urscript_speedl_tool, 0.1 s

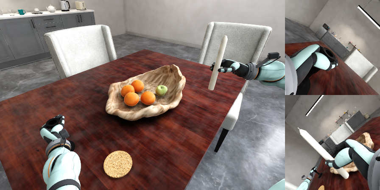R 274 224 504, -90 -1 -43, -43 -2 90, 15, tips 13 22 104, 18 50 105, 3 50 105. L -298 372 396, 6 0 100, 100 0 -6, 0, tips 13 -34 103, 18 -41 105, 4 -41 104. Camera 496, 0 56 83, 100 0 0

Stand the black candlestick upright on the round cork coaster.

speedl(in_tool([0.000, 0.000, 0.000, 0.00, 0.00, 0.00]), a=5) # right
rq_move(254) # right
set_thumb([0.000, 0.000, 0.000]) # right
set_index([0.000, 0.000, 0.000]) # right
set_middle([0.000, 0.000, 0.000]) # right
speedl(in_tool([0.000, 0.000, 0.000, 0.00, 0.00, 0.00]), a=5) # left
rq_move(254) # left
set_thumb([-0.001, -0.010, -0.002]) # left
set_index([-0.001, 0.011, -0.001]) # left
set_middle([0.000, 0.000, 0.000]) # left
